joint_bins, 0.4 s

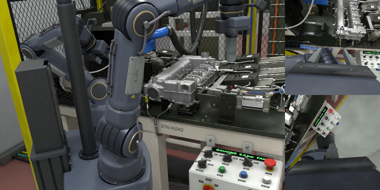R joints -40 14 -26 69 -14 103 12, 421 -202 1231, 0 0 -100, 0 -100 0, 0. L joints -14 -47 56 122 -20 109 -94, 97 194 1181, 51 48 -71, 69 -72 0, 72. Torso joints 506. Camera -37 -945 1451, 22 91 -35, 96 -26 -9

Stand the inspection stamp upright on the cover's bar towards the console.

121 130 117 124 131 130 125 0 129 129 127 126 127 129 127 167 118
